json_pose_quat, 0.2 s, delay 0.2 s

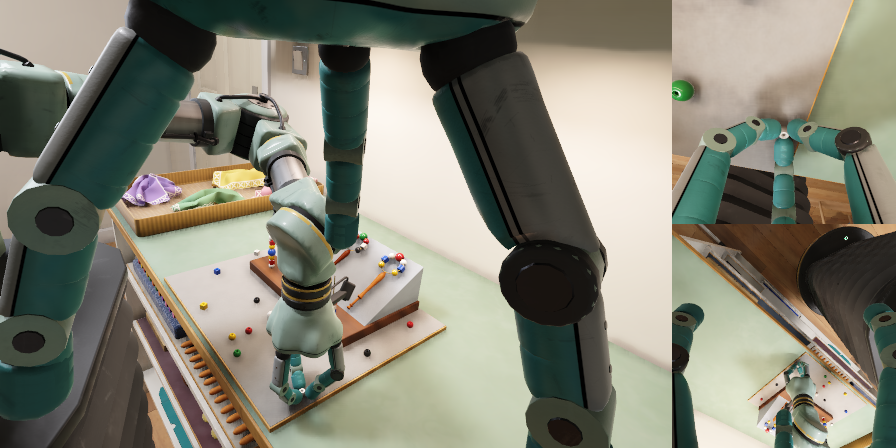R 330 -172 360, 0 0 -100, -57 82 0, 142, tips 0 -82 147, 71 41 147, -71 41 147. L 398 105 23, 0 0 -100, 91 -41 0, 8, tips 0 12 146, 10 -6 146, -10 -6 146. Base. Camera 299 -282 448, 29 87 -41, 95 -29 7
{"right": {"position": [0.330, -0.172, 0.360], "rotation": [0.001, 0.301, -0.954, -0.002], "gripper": 0.142, "thumb": [0.000, -0.082, 0.147], "index": [0.071, 0.041, 0.147], "middle": [-0.071, 0.041, 0.147]}, "left": {"position": [0.398, 0.105, 0.023], "rotation": [0.000, -0.838, -0.545, 0.000], "gripper": 0.008, "thumb": [0.000, 0.012, 0.146], "index": [0.010, -0.006, 0.146], "middle": [-0.010, -0.006, 0.146]}, "base": [0.000, 0.000, 0.000]}

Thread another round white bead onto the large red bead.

{"right": {"position": [0.330, -0.171, 0.360]}, "left": {"position": [0.398, 0.105, 0.034], "rotation": [0.001, -0.838, -0.545, 0.000], "gripper": 0.000, "thumb": [0.000, 0.010, 0.146], "index": [0.007, -0.004, 0.145], "middle": [-0.007, -0.004, 0.145]}}
